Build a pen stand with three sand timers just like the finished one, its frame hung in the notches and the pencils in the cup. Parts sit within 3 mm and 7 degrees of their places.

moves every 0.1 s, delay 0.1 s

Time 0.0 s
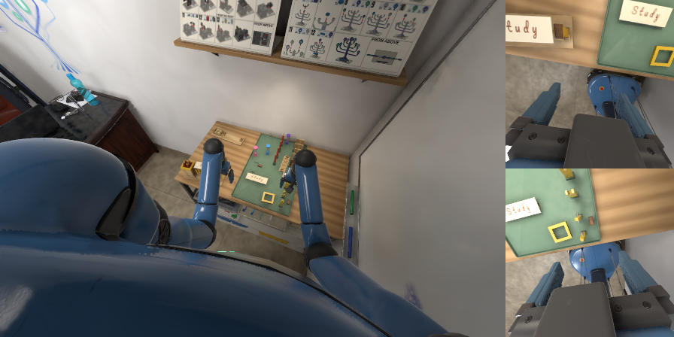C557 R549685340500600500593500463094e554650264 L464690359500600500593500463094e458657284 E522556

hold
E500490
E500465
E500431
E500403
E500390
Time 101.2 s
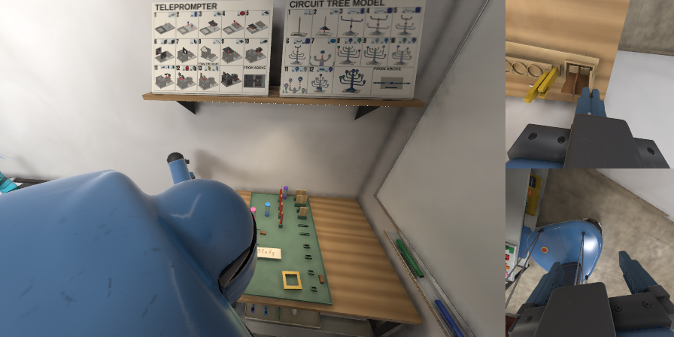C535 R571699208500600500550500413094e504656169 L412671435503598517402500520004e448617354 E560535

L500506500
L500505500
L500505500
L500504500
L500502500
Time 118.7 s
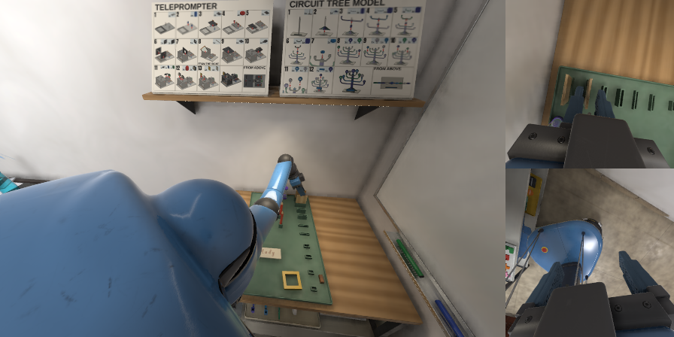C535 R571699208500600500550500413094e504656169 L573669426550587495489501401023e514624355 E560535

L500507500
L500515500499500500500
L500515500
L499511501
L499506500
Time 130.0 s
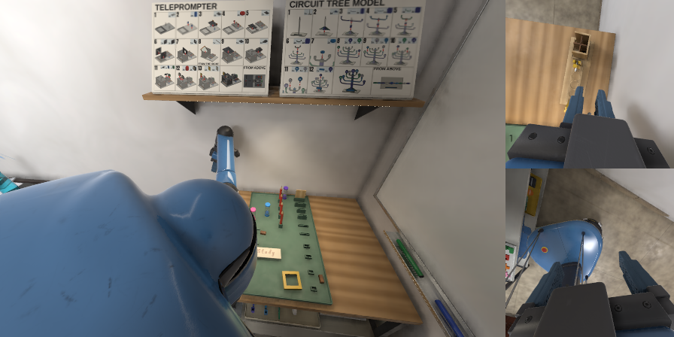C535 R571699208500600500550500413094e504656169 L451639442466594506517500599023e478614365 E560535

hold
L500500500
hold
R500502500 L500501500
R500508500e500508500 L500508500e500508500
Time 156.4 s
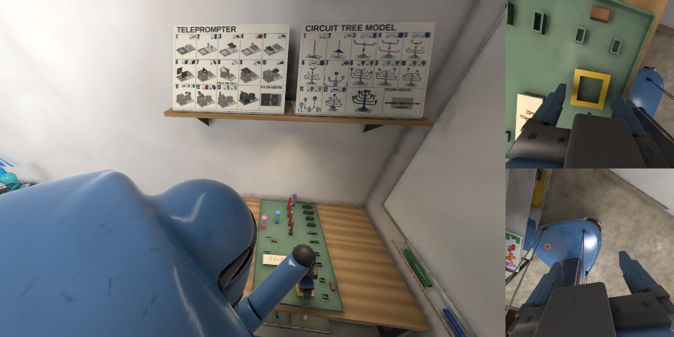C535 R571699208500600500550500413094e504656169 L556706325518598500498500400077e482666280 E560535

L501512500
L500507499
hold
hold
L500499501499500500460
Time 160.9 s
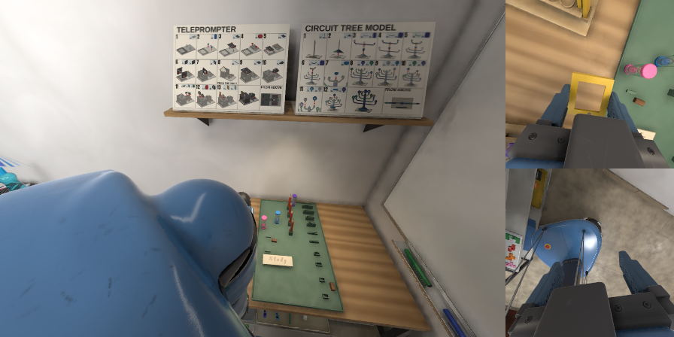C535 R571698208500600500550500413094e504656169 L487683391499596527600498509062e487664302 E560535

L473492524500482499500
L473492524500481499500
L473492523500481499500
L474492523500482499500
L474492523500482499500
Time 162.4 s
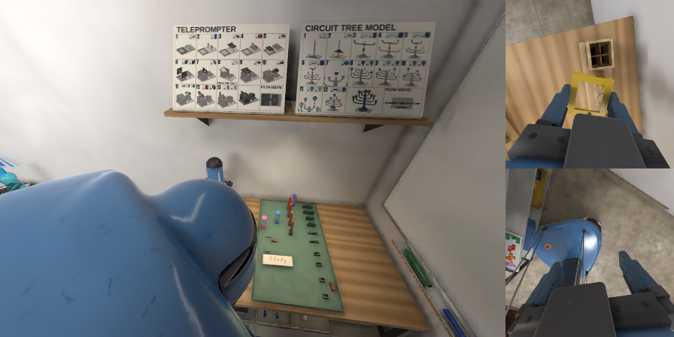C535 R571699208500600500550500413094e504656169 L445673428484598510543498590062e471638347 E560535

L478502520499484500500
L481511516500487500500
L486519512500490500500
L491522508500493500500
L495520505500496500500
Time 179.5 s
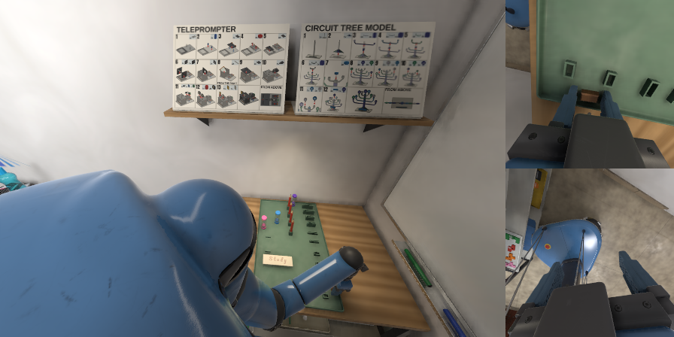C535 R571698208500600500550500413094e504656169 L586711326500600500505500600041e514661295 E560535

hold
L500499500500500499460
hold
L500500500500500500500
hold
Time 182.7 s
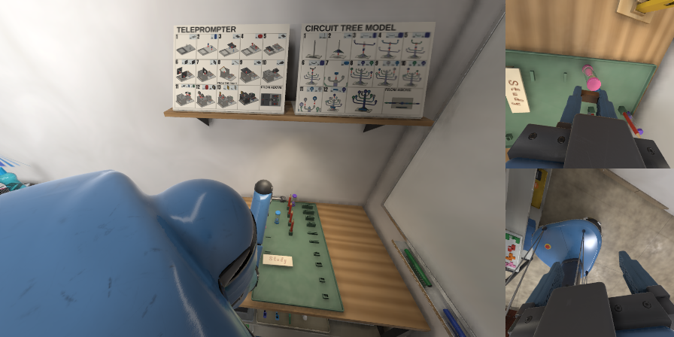C535 R571699208500600500550500413094e504656169 L514681401505598519515480597028e494657321 E560535

L463490536500501503500
L463491536498501503500
L463492534496501502500
L467495529493501502500
L473500524490501502500
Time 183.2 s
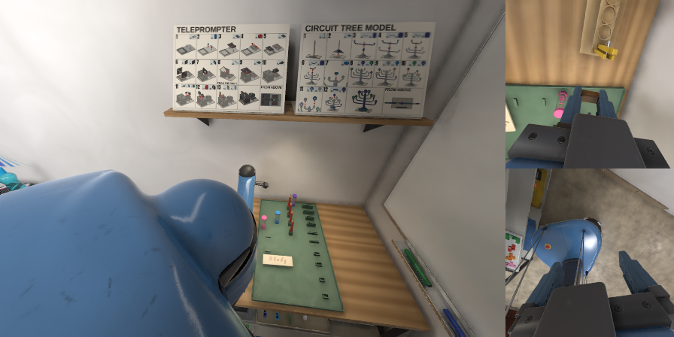C535 R571698208500600500550500413094e504656169 L492676421501599512519488597028e488646339 E560535

L481506517490501501500
L487511511491501500500
L494516505495500500500
L498516501
L500511499
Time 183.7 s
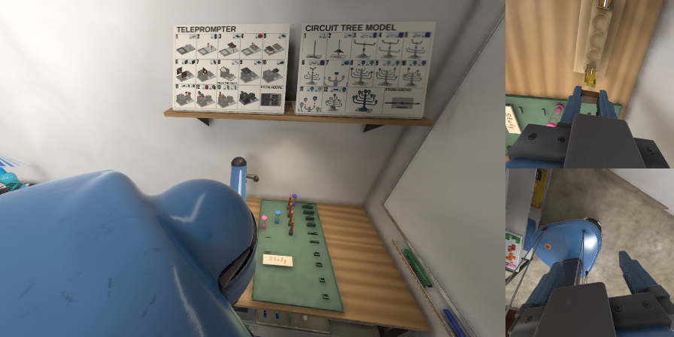C535 R571698208500600500550500413094e504656169 L486682427500600499520501598028e486638348 E560535

L500503500500500500500
hold
hold
L499502500
L497503500
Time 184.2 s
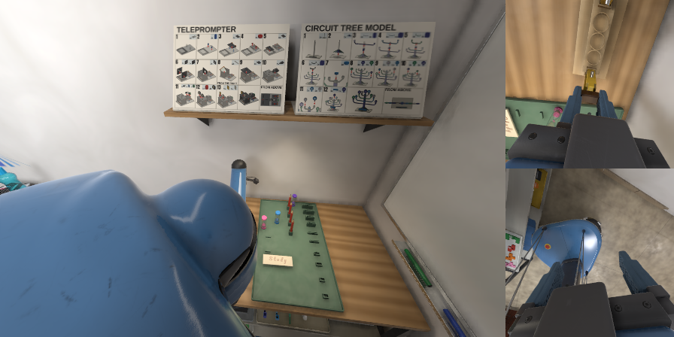C535 R571698208500600500550500413094e504656169 L486684427500600499520501598028e486638349 E560535

L497503500
L498502500
L499504500
L499506499
L500507499
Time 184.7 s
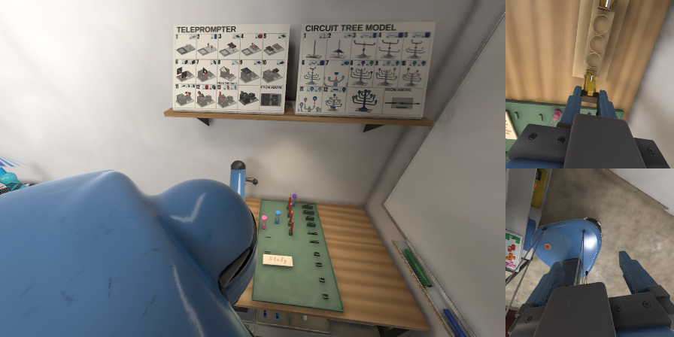C535 R571698208500600500550500413094e504656169 L484686427500600499519501598028e485638348 E560535

L500506500
hold
hold
L500501500500501500514
L500501500500501500509
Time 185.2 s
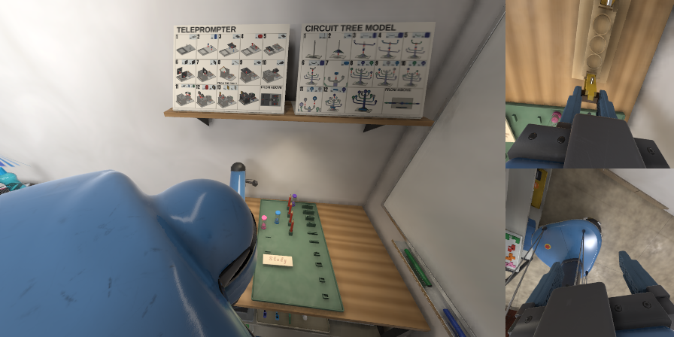C535 R571699208500600500550500413094e504656169 L484688427500600499520500598028e485639348 E560535

hold
hold
hold
L500499500
L500497500
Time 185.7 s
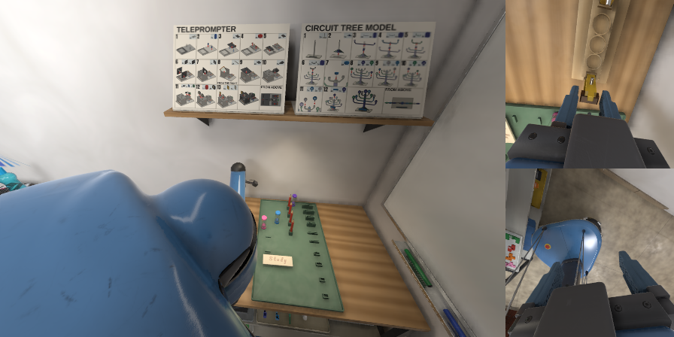C535 R571698208500600500550500413094e504656169 L484688427500600499520501598037e485639348 E560535

L500488500
L501478500
L505472501501503501500
L510471502501508502507
L516479503501512503500
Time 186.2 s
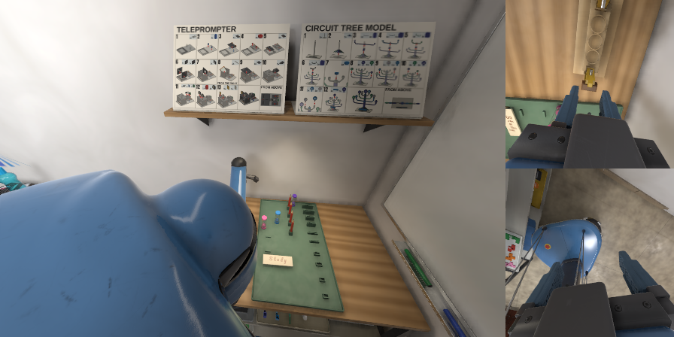C535 R571698208500600500550500413094e504656169 L487677427499600500526500597037e487637349 E560535

L521489504501515504500
L524496504501517505500
L525498505502518505500
L525499505502519504500
L524498506503519504500
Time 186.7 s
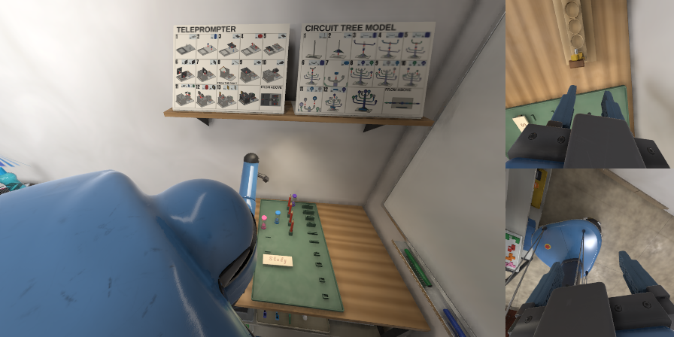C535 R571698208500600500550500413094e504656169 L501674430491599506558500581044e494636350 E560535

L525498506503518504500
L526498505503518503500
L526498505503518503500
L525498506504518503500
L526498506504519503500
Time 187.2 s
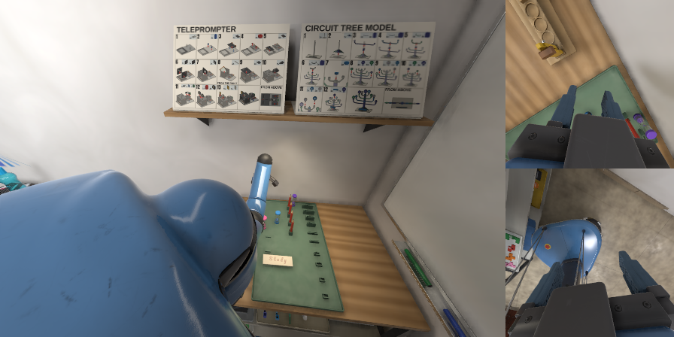C535 R571698208500600500550500413094e504656169 L513673433488598515581501559044e502635349 E560535

L526498506504519502500
L526497506505518502500
L526497506505518502500
L527498505505518501500
L526498506505518501500
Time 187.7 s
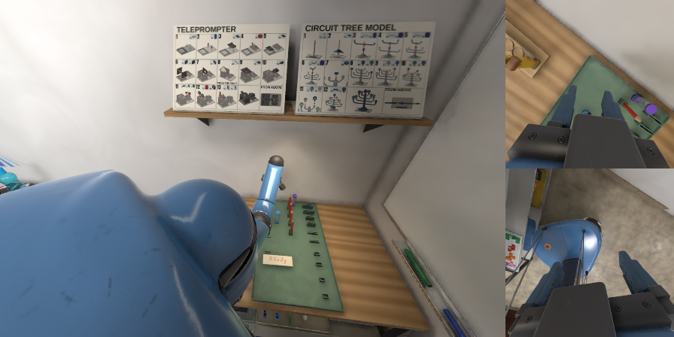C535 R571699208500600500550500413094e504656169 L528672436492596527596500528044e508636347 E560535

L527498506505518501500
L527498505505518500500
L528498505505519500500
L527498505505519500500
L527498505505518499500
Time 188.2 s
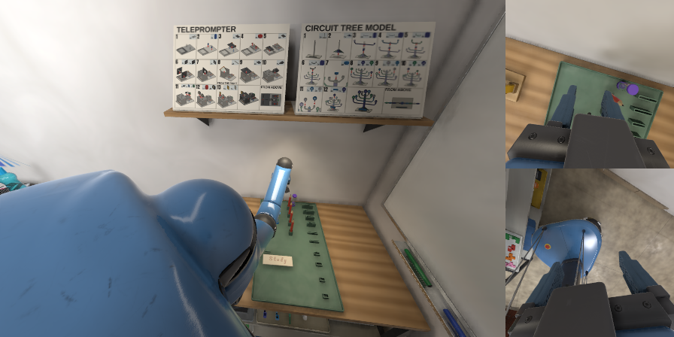C535 R571698208500600500550500413094e504656169 L544671439504593538599501489044e512635346 E560535

L528498505504518499500
L527498505504518499500
L527499505505518498500
L525505504504516498500
L523511503504515498500
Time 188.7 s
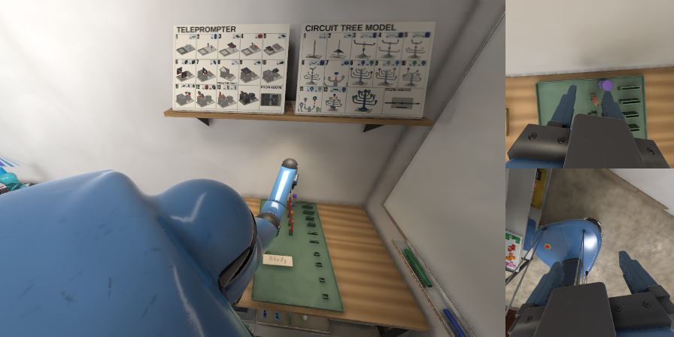C535 R571698208500600500550500413094e504656169 L558671442517590541592500460044e515634346 E560535

L523520503504515498500
L523527503504515498500
L518526503503512498500
L510521501501507498500
L504512500500503499500
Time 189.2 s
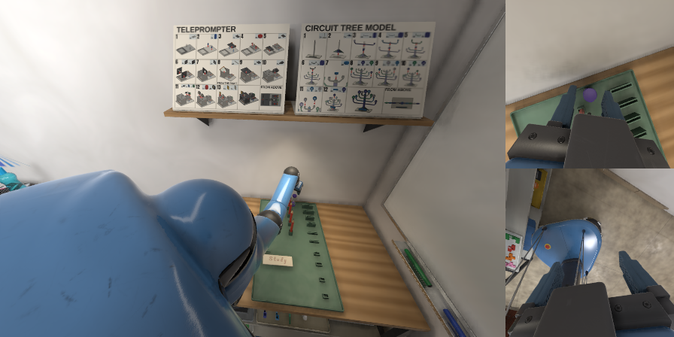C535 R571698208500600500550500413094e504656169 L568684443530587540580500440044e516632347 E560535

hold
hold
hold
L500510500
L501521500
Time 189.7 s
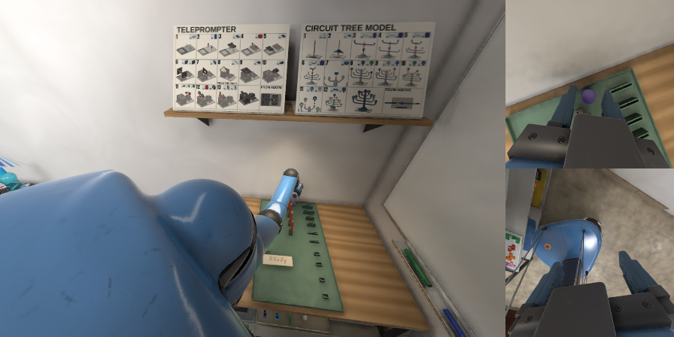C535 R571699208500600500550500413094e504656169 L568686443530587540580500439044e517631348 E560535

L501522500
L500516500
L500508499
L500502499
hold
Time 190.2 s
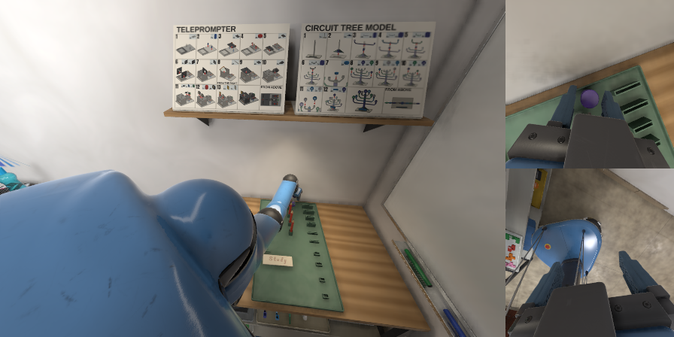C535 R571698208500600500550500413094e504656169 L569694443530587540580500439044e517630348 E560535

L499500500500500500460
L500500500500500500460
L500500500500500500460
L500500500500500500460
hold
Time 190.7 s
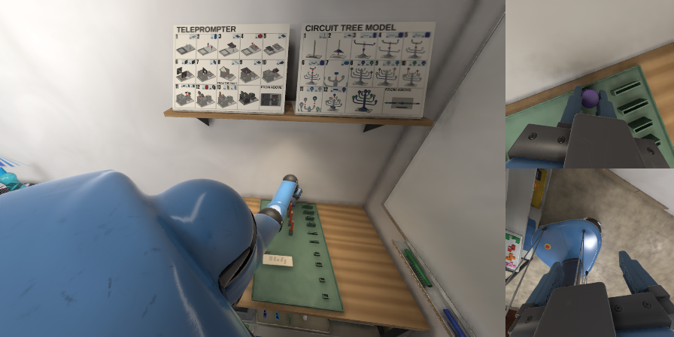C535 R571698208500600500550500413094e504656169 L569694443530587540580500439027e517630348 E560535

hold
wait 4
L500486500
L500471500
L498459498500497500500
L496452497500494500500
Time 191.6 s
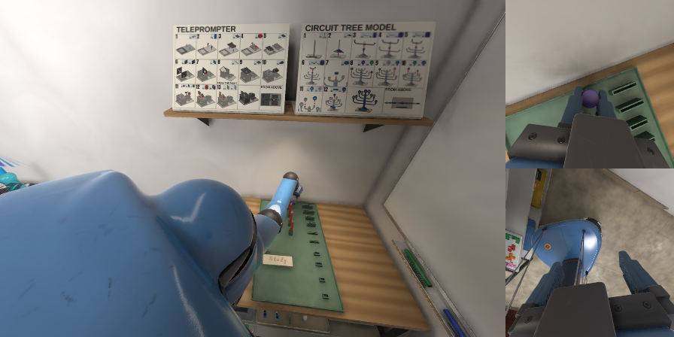C535 R571698208500600500550500413094e504656169 L568686443530587540580500440027e516632347 E560535

L495449496500492500500
L494449496500491500500
L494454496500490500500
L493461496500489501500
L492474495500488501500
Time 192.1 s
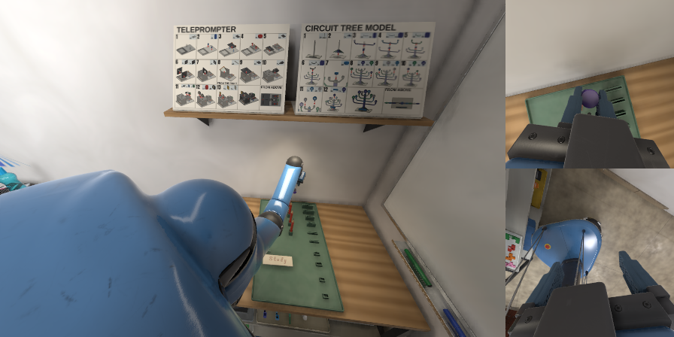C535 R571699208500600500550500413094e504656169 L565659441523586545589500454027e518632346 E560535

L492486494500487500500
L491492493500485500500
L489494492500483500500
L488494491500482500500
L488495491500482500500
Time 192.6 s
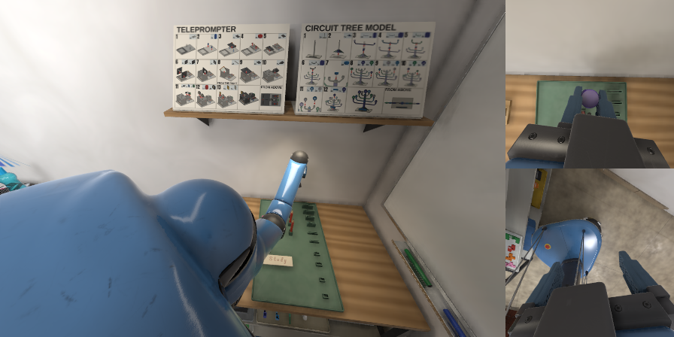C535 R571698208500600500550500413094e504656169 L560653437509586550598500481027e519634343 E560535

L489498492499483500500
L490502492499485500500
L492507494500488500500
L495510496500492500500
L498507498
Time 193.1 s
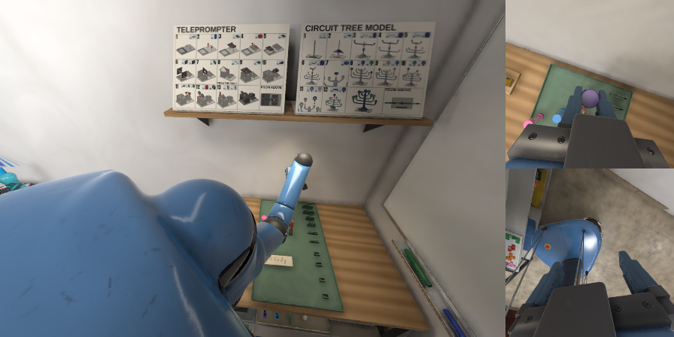C535 R571699208500600500550500413094e504656169 L555654433496587550600500508027e520636341 E560535

hold
hold
hold
B500500503
B501499514
B503497528
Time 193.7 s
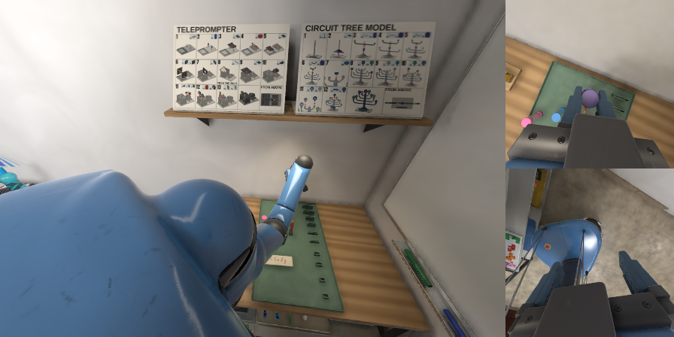C535 R571699208500600500550500413094e504656169 L554655433495587550600500510027e519636341 E560535

B506495542
B507494554
B508493563
B509492569
B510492572
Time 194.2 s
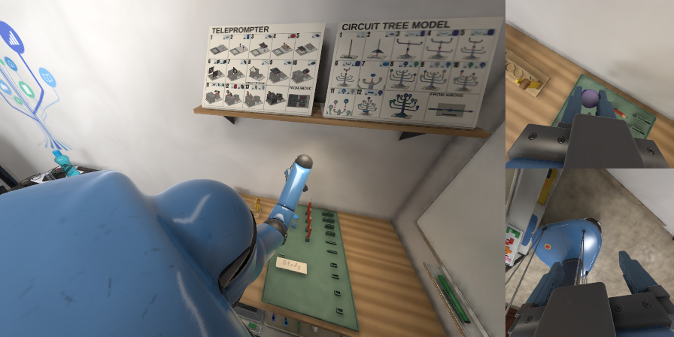C535 R571699208500600500550500413094e506656169 L554655433495587550600500509027e517636341 E560535

B509493571
B508493566
B508494559
B507495549
B505496537
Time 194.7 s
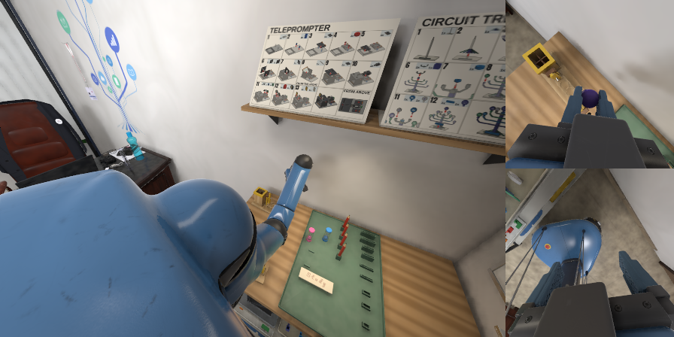C535 R571698208500600500550500413094e505656169 L554655433495587549600500509027e519637341 E560535

B502497522
hold
hold
hold
hold
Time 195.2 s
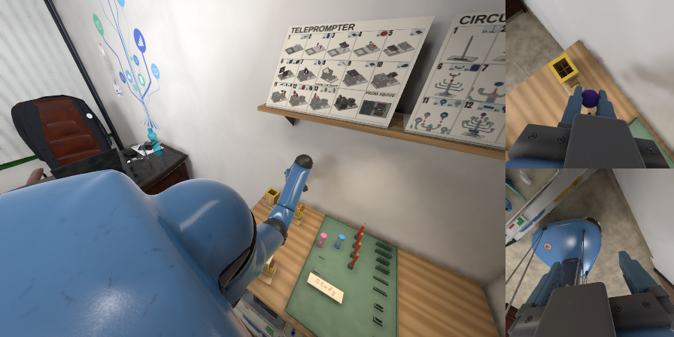C535 R571699208500600500550500413094e504656169 L555655433495587550600500509027e520637341 E560535

hold
L498504497500496500500
L495508494500491500500
L492512492500488500500
L491515491500486500500
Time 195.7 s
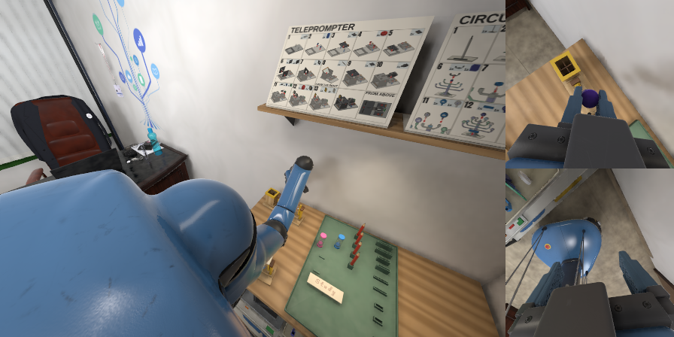C535 R571698208500600500550500413094e504656169 L553658431491587549598500518027e520638339 E560535

L493521492500488500500
L495526494500492500500
L497523497500496500500
L499518499
L500510499
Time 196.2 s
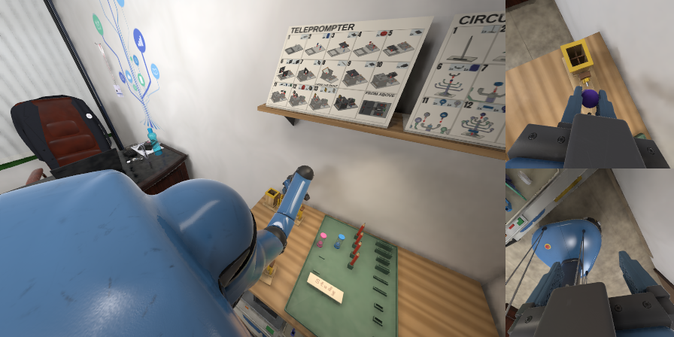C535 R571698208500600500550500413094e504656169 L550669428483587547594500534027e519641336 E560535

hold
hold
hold
L500512501500500500509
L500524502
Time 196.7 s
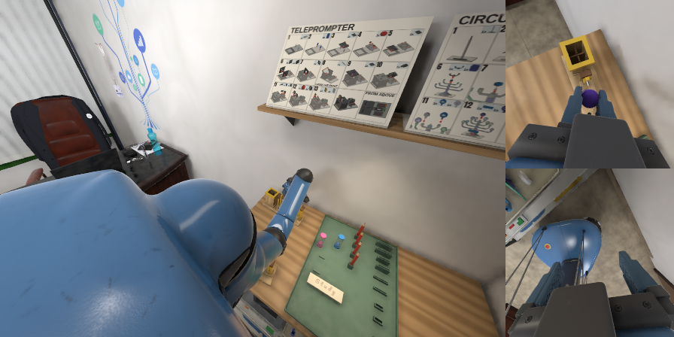C535 R571699208500600500550500413094e504656169 L550673428483587547594500534027e519642335 E560535

L500527501
L500523501
L501515502501500500509
L502506504501500500509
L503502504
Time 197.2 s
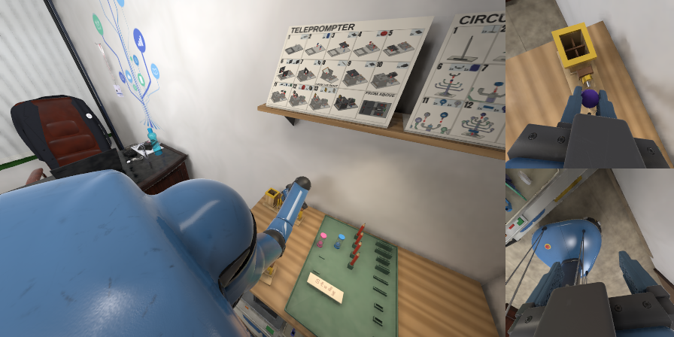C535 R571698208500600500550500413094e504656169 L551683430483586547594500534027e518643335 E560535

L503501505500500499509
L502501504
L501501503
L500503501
L500504500
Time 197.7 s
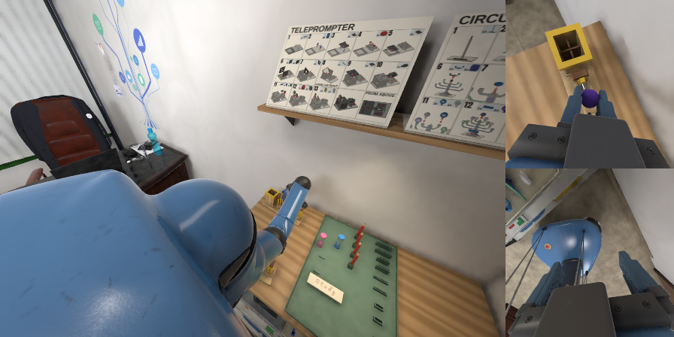C535 R571698208500600500550500413094e504656169 L552685431484587547594499534028e519641336 E560535

L500504500
L500503500
hold
hold
hold
L500500500500500500514
